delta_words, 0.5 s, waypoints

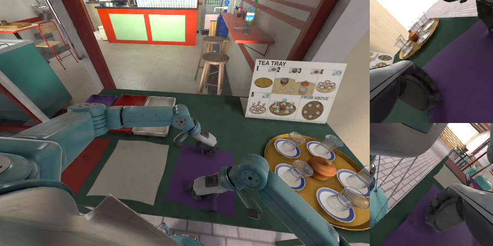R 61 523 147, -2 100 0, -99 -2 10, 0, tips 17 45 119, 21 55 122, 4 62 123. L 89 522 324, 1 100 0, -99 1 10, 12, tips 16 -35 122, 21 -60 123, 4 -64 124. Base. Head 28 46. Camera 535, 0 72 69, 100 0 0

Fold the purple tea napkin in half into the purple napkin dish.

R up 1 tipaway 0 open 16t498488505i500506503m500502503 L right 1 down 1 tipleft 1t500503502i500498502m500502501 B500500500
